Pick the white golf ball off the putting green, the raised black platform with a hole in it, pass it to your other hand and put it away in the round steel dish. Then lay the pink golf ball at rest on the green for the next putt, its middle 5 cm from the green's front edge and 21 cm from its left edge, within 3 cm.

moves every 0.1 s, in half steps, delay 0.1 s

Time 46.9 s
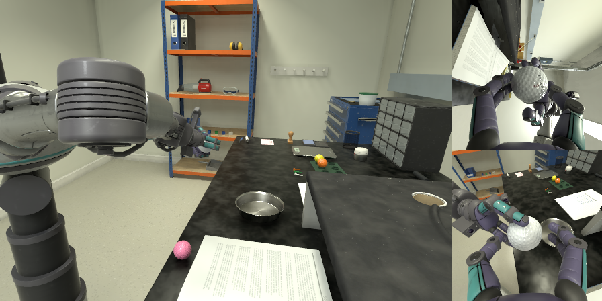C518 R487548408536542583592500460054t500466596i508532597m492531597e467512319 L487549410556500417500400500038t500528596i508479597m492480597e408552457

R492492482 L482500522502500498500
R486484468 L476508530512504494500
R482478454500502500500 L478520532528510486500
R484484456500510508500 L482532526542514480500
R494502470502524520500 L488538516550516476500
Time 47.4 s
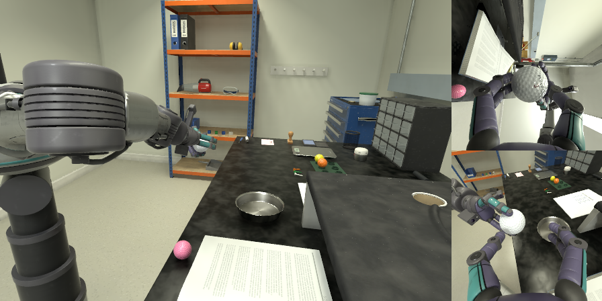C518 R485545401537542583591500459053t500467596i508532597m492532597e462514312 L483551415554505416494401490038t500528596i508479597m492480597e405552461

R506520488502534528500 L492540510552516474500
R518530502502540532500 L492540508554516472500
R522536514504540532500 L492538508556518472500
R524536518504540532500 L492540506556518474500
R524536518504540532500 L492540506554516474500
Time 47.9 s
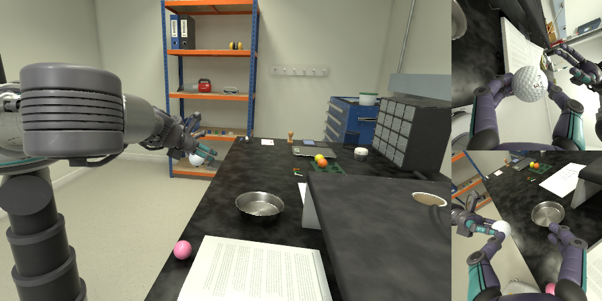C518 R487550398549551571573522435053t500467596i508532597m492532597e464513315 L480562419546535418467421448038t500528596i508479597m492480597e405549463

R522536518504540532500 L490540508554516474500
R522538518504540532500 L490540508554516474500
R524536516504542532500 L490540506554518474500
R524536516504542532500 L492538506552516474500
R524536516502540532500 L492534506548514476500
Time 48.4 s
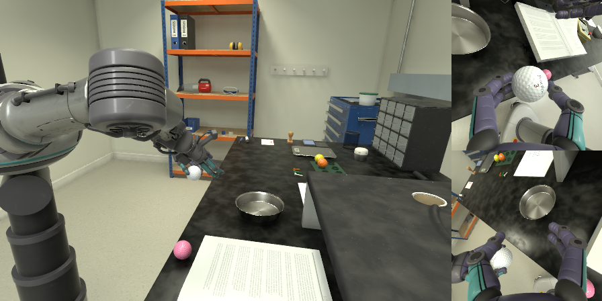C518 R494560403555564553534541415053t500467596i508532597m492532597e471510329 L478574421546561436442466426038t500528596i508479597m492480597e405545466

R524536516502540532500 L492528504538512482500
R524536518504540532500 L494520502526510488500
R524536518504540532500 L498512502516506492500
R524536516504540532500
R524536516504540532500
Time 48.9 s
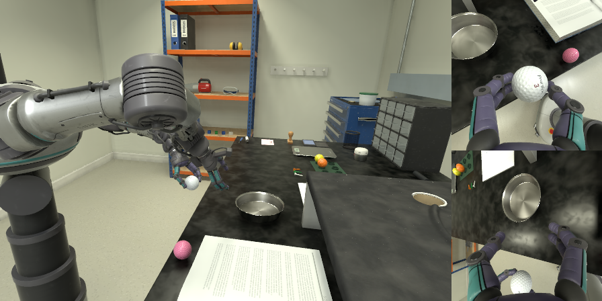C518 R501571407550579535487547413053t500467596i508532597m492532597e475511343 L476581422551571452432499427038t500528596i508479597m492480597e405543467

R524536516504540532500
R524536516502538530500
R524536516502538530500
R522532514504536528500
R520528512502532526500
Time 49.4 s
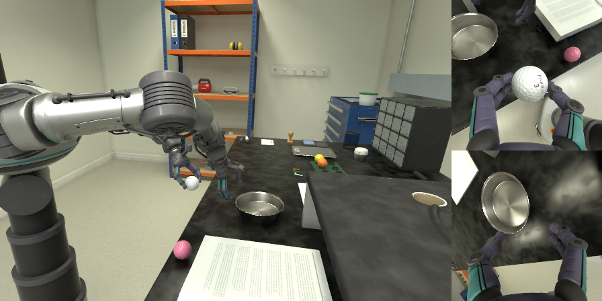C518 R507581411535591522444539427053t500467596i508532597m492532597e476517355 L476581422551572452432500427038t500528596i508479597m492480597e405543467

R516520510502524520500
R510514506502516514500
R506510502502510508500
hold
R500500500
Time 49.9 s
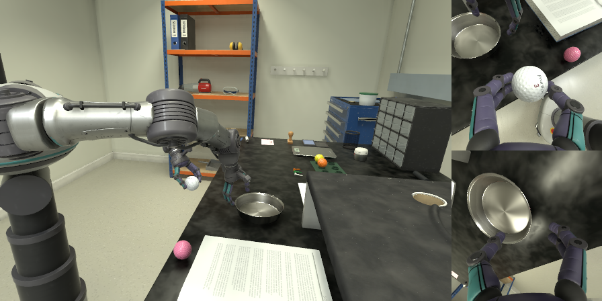C518 R511587414523596518425529441053t500467596i508532597m492532597e476523361 L476581422551572452432499427038t500528596i508479597m492480597e405543467

hold
hold
R490506482500508496500t500503500i500498500m500497500
R480514464502518494500t500507500i500494500m500494500
R474522450506524492500t500510500i500491500m500491500
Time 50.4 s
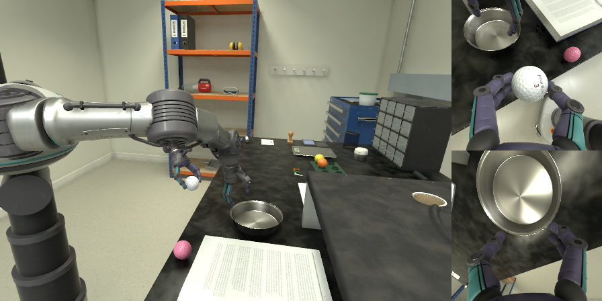C518 R510587412525595517423530443052t500468596i508532597m492531597e476523360 L476581422551571452432499427038t500528596i508479597m492480597e405543467

R474532448506526490500t500501500i500499500m500499500
R486542468504518492500t500507499i500495499m500494499
R500548490502508498500t500501500i500498500m500498500
R510546502t500504500i500495500m500495500
R510536504t500504500i500496500m500496500
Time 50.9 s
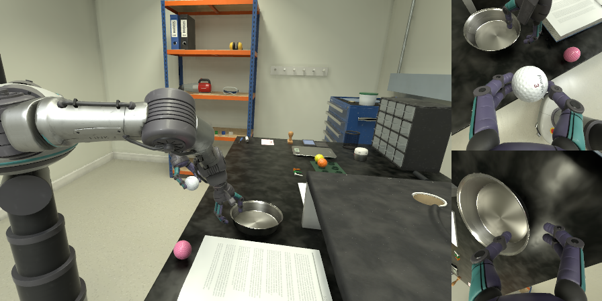C518 R506597403533593516417537458036t500476596i508525597m492524597e477524354 L476581422551572452432499427038t500528596i508479597m492480597e405543467

R506520502t500501500i500499500m500499500
R502506502t500501500i500499500m500499500
hold
hold
R500504502502500498500t500502500i500498500m500498500
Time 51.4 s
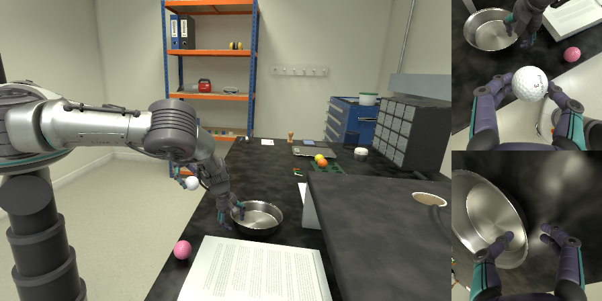C518 R508602404533593516417537458032t500478596i508522597m492521597e477527356 L476581422551572452432499427038t500528596i508479597m492480597e405543467

R502508506t500505500i500495500m500495500
R502506506t500505500i500494500m500495500
Rt500505500m500494500
Rt500505500i500494500m500494500
Rt500505500i500494500m500494500
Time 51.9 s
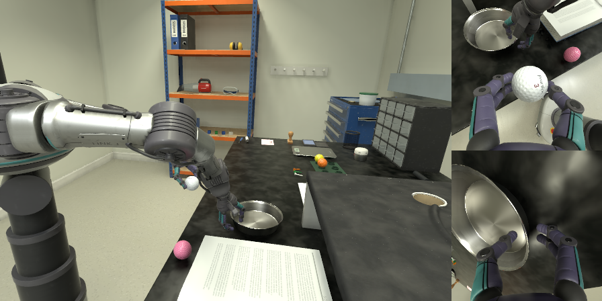C518 R508603405534593517417538459022t500483596i508517597m492516597e476529357 L476581422551572452432499427038t500528596i508479597m492480597e405543467

Rt500505500i500494500m500494500 Lt500492499i500506499m500505500
Rt500505500i500494500m500494500
Rt500505500i500494500m500494500
Rt500505500i500494500m500494500
Rt500505500i500494500m500494500
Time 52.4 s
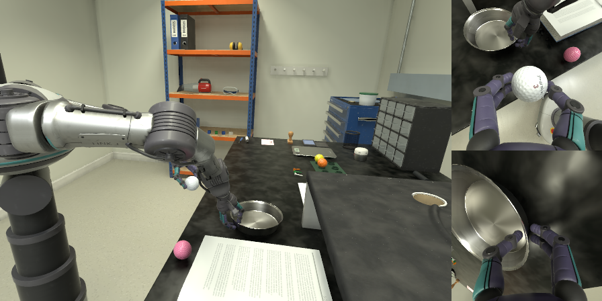C518 R508603405534593517417538459007t500490596i508509597m492508597e476529357 L476581422551572452432499427038t500528596i508479597m492480598e405543467

R498498500t500505500i500494500m500496500
R488498498i500498499m500497499
R474500496t500514491i500488493m500487492
R456500494t500526478i500479485m500478485
R444500492t500532467i500475479m500474479e502498484
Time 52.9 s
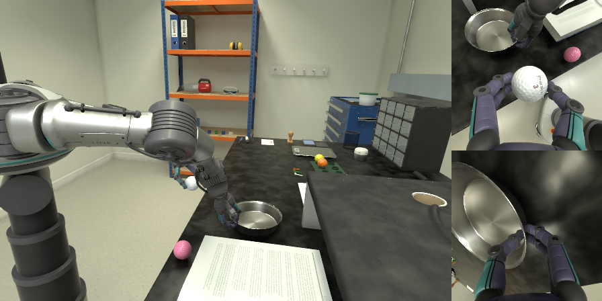C518 R505603404534593517417538459000t500493597i508503597m492504597e477528357 L476581422551572452432499427038t500528596i508479597m492480598e405543467

R436498492t500530469i500475480m500475481e502502482
R430498492t500530471 Lt500493499m500506498
R426498490
R428498490t500529471
R434500492
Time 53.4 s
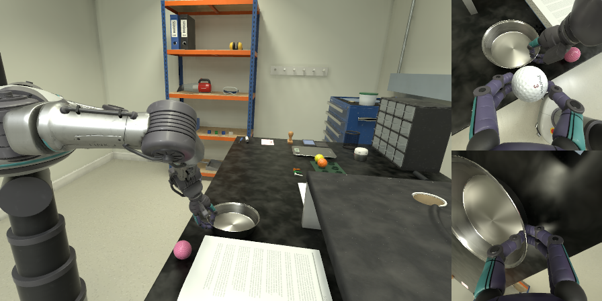C518 R488603402534593517417538459000t500495595i508502596m492502596e477527353 L476581422551571452432499427038t500528596i508479597m492480597e405544467

R442500494
R456498494
R470498496
R484498498
hold
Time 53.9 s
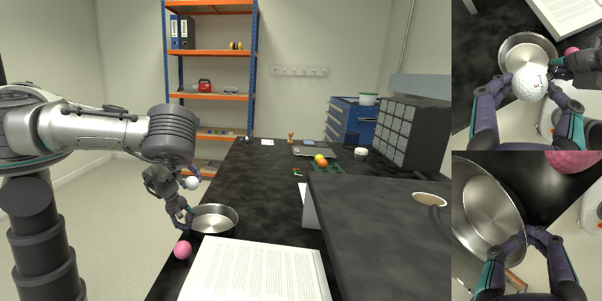C518 R475603400534593517417538459000t500495595i508502596m492502596e477529353 L476581422551572452432499427038t500528596i508479597m492480597e405544467

R498498500
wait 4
R498498500
hold
hold
hold
L506510492502500502500
L516522482504500502500
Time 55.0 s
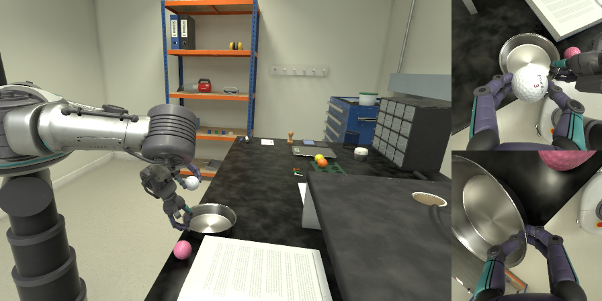C518 R474603400534593516417538459000t500495595i508502596m492502596e477529353 L476582422551572452432499427038t500528596i508479597m492480597e405544467

L528532474504500502500
Rt500529472i500474479m500475480 L534538470504500504500
L534544470504500504500
L530546474504498504500
L522542480
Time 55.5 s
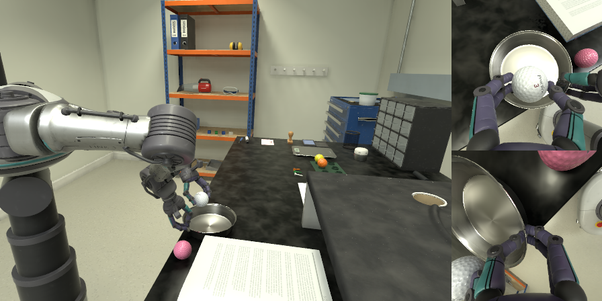C518 R474603400534593516417538459000t500495595i508502596m492502596e477529353 L484592415548575455432500427038t500528596i508479597m492480597e412547456

L514538486502500500500
L506530492
L502522496
hold
L500502500
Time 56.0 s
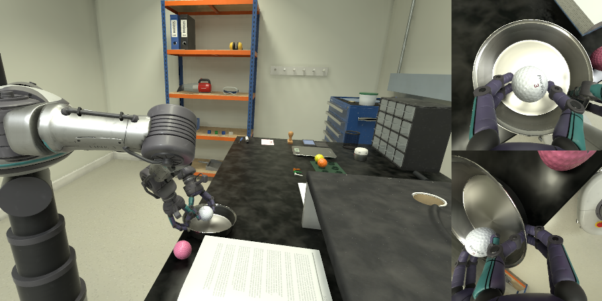C518 R474603400534593516417538459000t500495595i508502596m492502596e477529353 L487600412548576456432500426038t500528596i508479597m492480597e415552446

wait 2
Lt500494499i500505499m500504499
Lt500498500i500502500m500501500
Lt500501500i500499500m500499500
hold
Lt500501500i500499500m500499500
Lt500501500i500499500m500499500
Lt500503500i500497500m500497500
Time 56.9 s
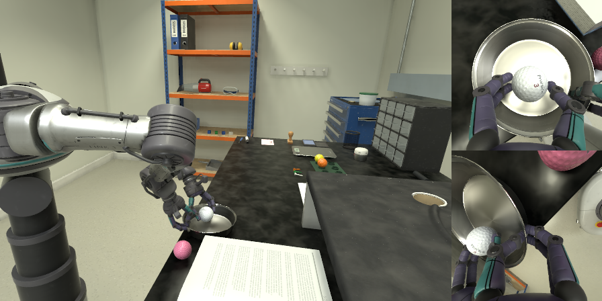C518 R474603400534593516417538459000t500495595i508502596m492502596e477529353 L487601412548576456432500426041t500530596i508478597m492479597e415552446

Lt500506500i500491500m500492500
Li500491500m500490500
Lt500503500
Lt500499500
hold
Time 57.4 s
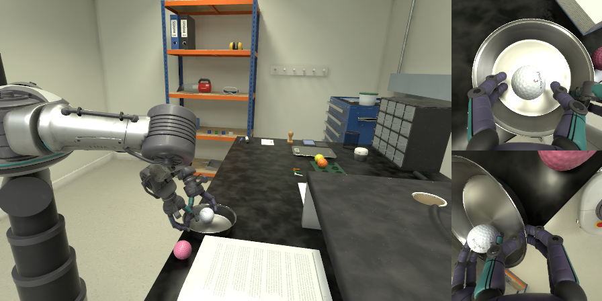C518 R474603400534593516417538459000t500495595i508502596m492502596e477529353 L487600412548576456432500426055t500536596i508470597m492470597e415552446

L498496500t500497500
L496482504
L490466510
L482448516
R502498500 L474434524
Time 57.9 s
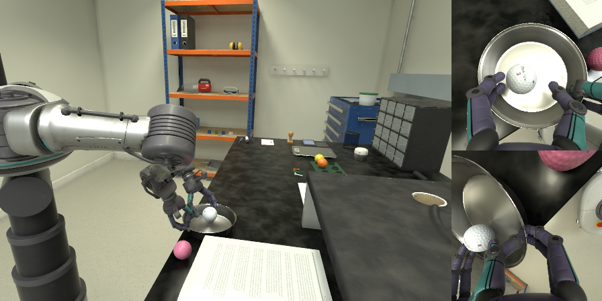C518 R474603400534593517417538459000t500495595i508502596m492502596e477529353 L486597413548576456432500426053t500533596i508469597m492468597e414550450

R512498500 L460432536
R528498504 L448434550
R544500506 L440440562
R554500508 L436444568
R564498508t500529473i500474478m500474480 L438450564
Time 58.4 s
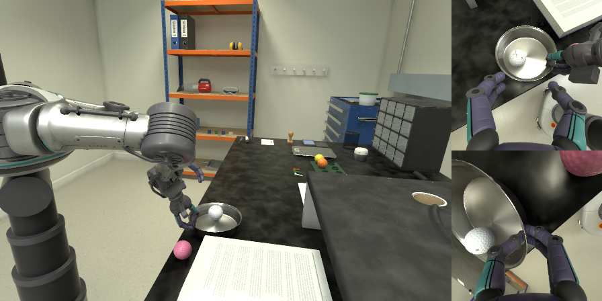C518 R479603401534593517417537458000t500495595i508502596m492503596e477528353 L475580425549576456433501426053t500533596i508468597m492468597e405540469

R568498508 L446456556
R570500508 L460466540
R568500508 L474478526
R564500506500500500500 L486490514
R556500506
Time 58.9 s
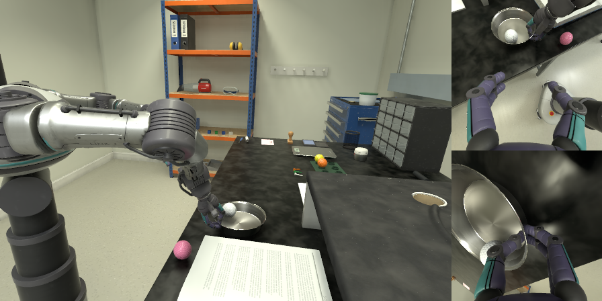C518 R497603403534593517417537458000t500495595i508502595m492503596e477527354 L462569438548576456433501426053t500533596i508468597m492468597e391534480

R544500506
R532500504
R518498502
hold
hold
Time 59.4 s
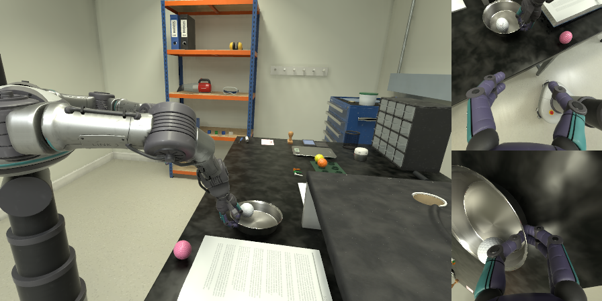C518 R508603405533593516417537458000t500495595i508502595m492503596e477529357 L462569438548576456432500426053t500533596i508468597m492468597e390534480

R500500500
Rt500524482i500479485m500479486
R500498500t500509495i500492496m500492496
R498496498t500499500i500500501m500500501
Ri500501500m500501500
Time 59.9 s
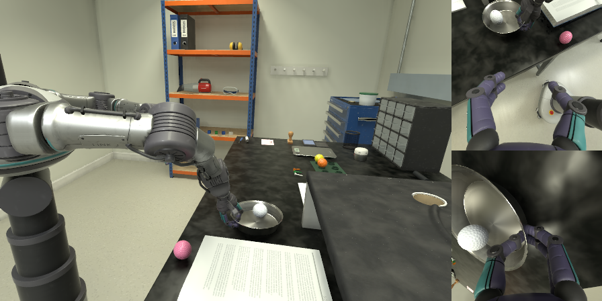C518 R508603405533593517417537458000t500495595i508502596m492503596e476529357 L462569438548576456432500426053t500533596i508468597m492468597e390534480

R500496500 L500498500
R496484498t500500499i500501499m500501499
R492466496t500498499i500502499m500502499
R490450494t500493500i500508500m500508500
R486440492498498502500t500489501i500513500m500513500
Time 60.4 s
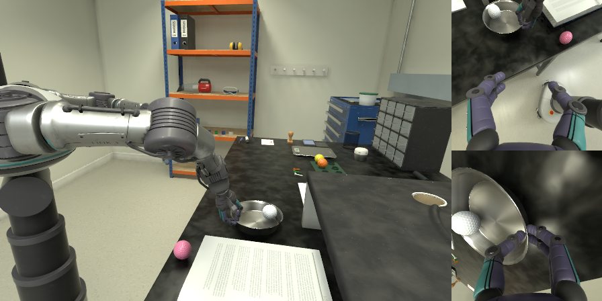C518 R507599404534593517417537459002t500493595i508505596m492506597e477526355 L462569438548576456432500426053t500533596i508468597m492468597e390534480

R470442482492490502500t500488501i500515501m500514500
R452450470484482500500t500487500i500514500m500513500
R432468458472470500500t500488500i500512500m500512500
R418486450464460502500t500487500i500512500m500511500
R412496446462458502500t500488500i500512500m500512500
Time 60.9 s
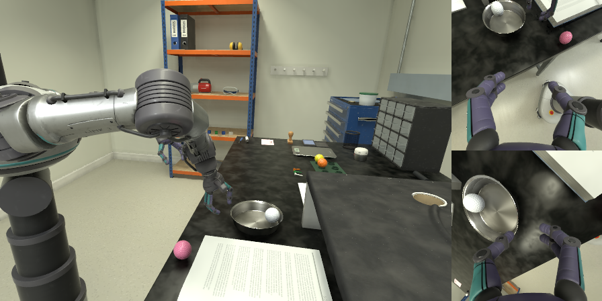C518 R497586398531594510424531444034t500477596i508522596m492522597e476515348 L462569438548576456432500426053t500533596i508468597m492468597e390534480

R412500446462458502500t500489500i500511500m500511500
R420500450464462502500t500494500
R430498458468466502500
R448498470478474502500i500502500
R466500480486484502500
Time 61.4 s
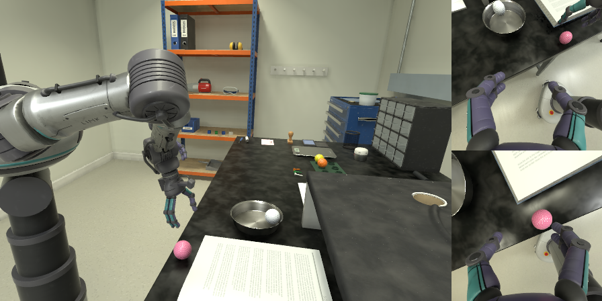C518 R475586384530595489450506414060t500464596i508535597m492536597e475509348 L462569438548576456432500426053t500533596i508468597m492468597e390534480

R482500490492492500500
hold
hold
hold
hold
R502514498
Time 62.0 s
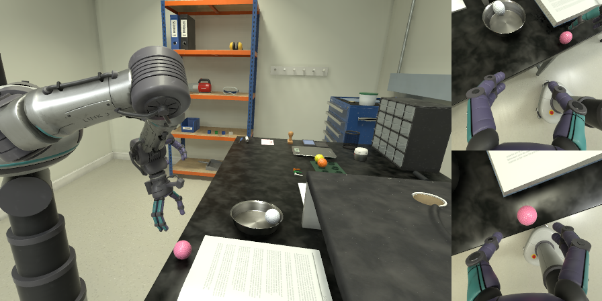C518 R470586381531594485457500410061t500463596i508536597m492536597e474508350 L462569438548576456432500426053t500533596i508468597m492468597e390534480

R506530496
R510544492
R510554490
R512554490
R512548492
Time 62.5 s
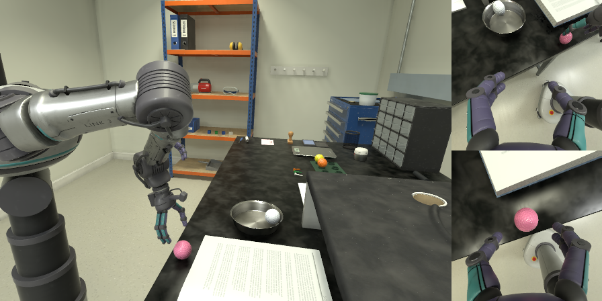C518 R472595380531594485457500410061t500463596i508536597m492536597e476514352 L462569438548576456432500426053t500533596i508468597m492468597e390534480

R510538494
R508528496
R506514496
R502504498
R500500500
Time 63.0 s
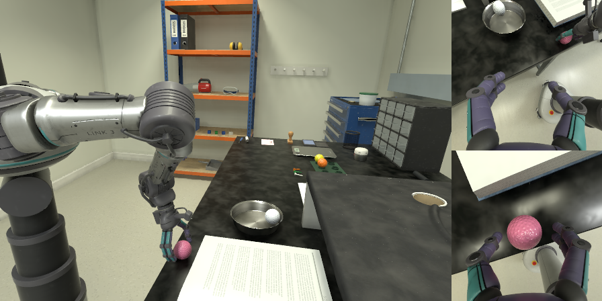C518 R475604378531594485457500410061t500463596i508536597m492536597e477521353 L462569438548576456432500426053t500533596i508468597m492468597e390534480

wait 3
Rt500504500i500496500m500496500
Rt500507500i500492500m500493500
Rt500510500i500489500m500490500
Rt500509500i500488500m500488500
Rt500507500i500488500m500488500
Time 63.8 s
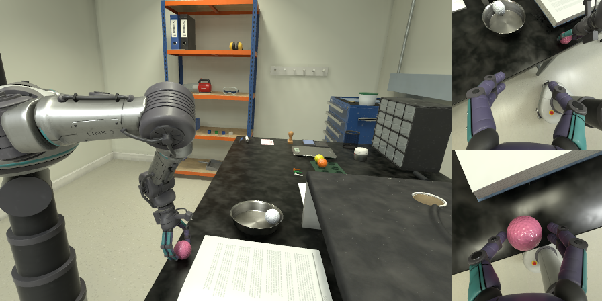C518 R475604378531594485457500410046t500471596i508528597m492529597e477521353 L462569438548576456432500426053t500533596i508468597m492468597e390534480

Ri500495500m500495500
Rt500493500i500501500m500495500
Rt500499500i500498500m500499500
Rt500504499i500495499m500496499
Rt500507499i500492499m500494499
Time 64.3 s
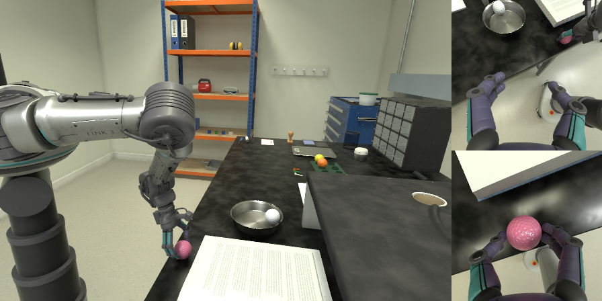C518 R475604378531594485457500410041t500470597i508523597m492522597e477521353 L462569438548576456432500426053t500533596i508468597m492468597e390534480

Rt500507499i500493499m500493499
Rt500507499i500492499m500493499
Ri500493499
hold
Rt500508499i500494499
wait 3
R500490500
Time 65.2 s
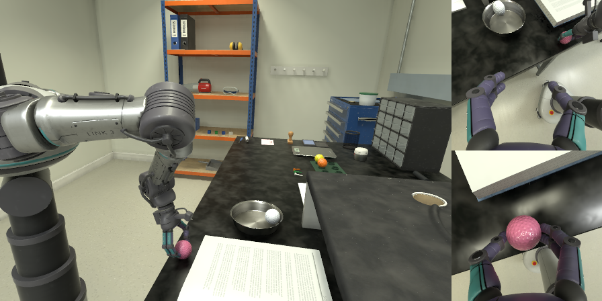C518 R475604378531594485457500410037t500472596i508521597m492520597e477521353 L462569438548576456432500426053t500533596i508468597m492468597e390534480

R500472500e500484484
R500450500
R504430498
R522422496500496496500
R548424490498490490500
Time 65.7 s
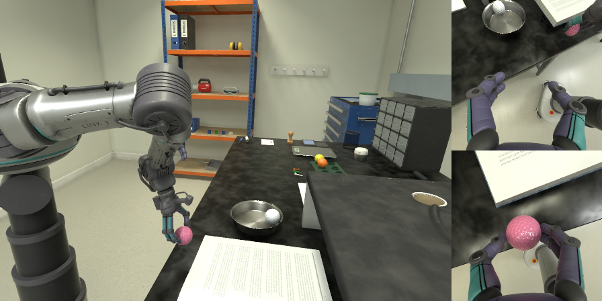C518 R476592378531594485457500410037t500472596i508521597m492520597e476514348 L462569438548576456432500426053t500533596i508468597m492468597e390533480

R572432484496486484500
R588438480496482482500
R596442478496480480500
R600444478496480480500
R602446480496480480500
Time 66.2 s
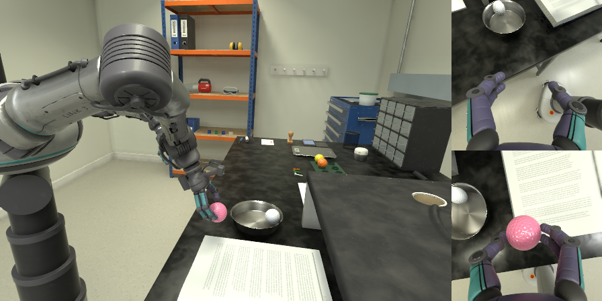C518 R498574374547587489472503404037t500472596i508521597m492520597e471503336 L462569438548576456432500426053t500533596i508468597m492468597e390533480

R600446480496480478500
R600444480496480478500
R598444480496480480500
R598446480496480480500
R600452480496480480500
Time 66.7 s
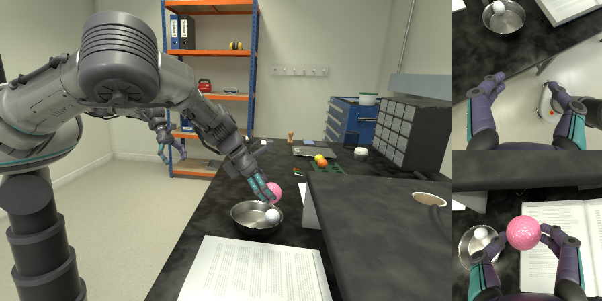C518 R525560368564577496490503401037t500472596i508521597m492520597e468501330 L462569438548576456432500426053t500533596i508468597m492468597e390533480

R602466480498482482500
R600480480498486484500
R596494480498488486500
R588508482498490488500
R568522486498492492500
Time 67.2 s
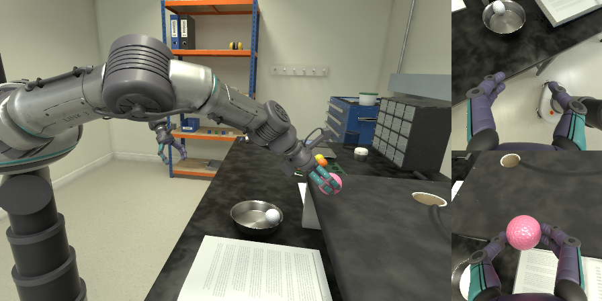C518 R552554363575567504505501400037t500472596i508521597m492520597e472506336 L462569438548576456432500426053t500533596i508468597m492468597e390533480

R538534492
R514536496500498498500
R504530498
R500518500
hold
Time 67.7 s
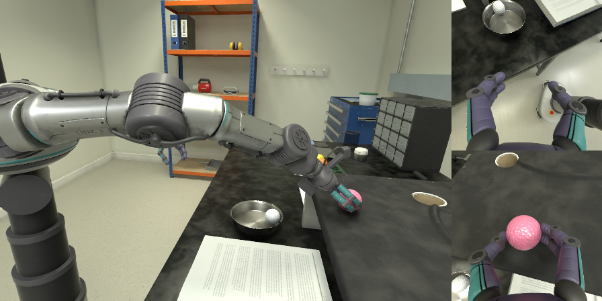C518 R559562361576564506508500400037t500472596i508521597m492520597e476517342 L462569438548576456432500426053t500533596i508468597m492468597e390533480

hold
hold
R500502500
R500506500
hold
hold
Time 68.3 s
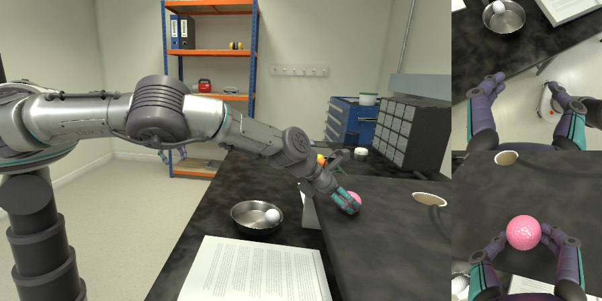C518 R559562362576564506508500400037t500472596i508521597m492520597e476518343 L462569438548576456432500426053t500533596i508468597m492468597e390533480

hold
Rt500504500i500497500m500497500
Rt500500501i500499500m500500501
Rt500499500i500501500m500501500
hold
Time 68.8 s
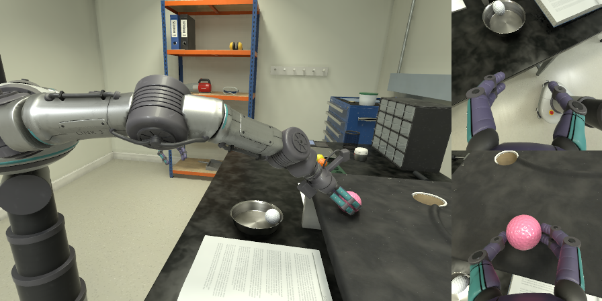C518 R559562362576564506508500400038t500471596i508521597m492520597e476518343 L462569438548576456432500426053t500533596i508468597m492468597e390533480

Rt500499500i500501500m500501500
Rt500499500i500501500m500502500
Rt500495500i500505500m500506500
Rt500493500i500511500m500512500
Rt500495500i500510500
